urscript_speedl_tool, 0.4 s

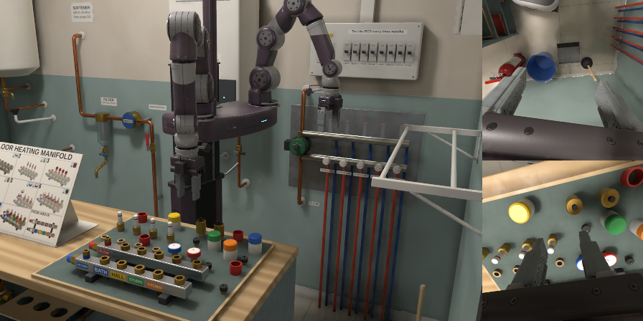R -161 484 1297, 0 100 1, 90 0 -45, 45. L 340 351 1690, 0 100 0, 65 0 76, 94. Base. Camera 1505, 0 28 96, 100 0 0

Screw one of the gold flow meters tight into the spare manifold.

speedl(in_tool([-0.105, -0.075, 0.099, 0.00, 0.01, 0.44]), a=5) # right
rq_move(133) # right
speedl(in_tool([0.001, 0.000, 0.000, 0.00, 0.00, 0.00]), a=5) # left
rq_move(0) # left
set_base([0.000, 0.000, 0.000])
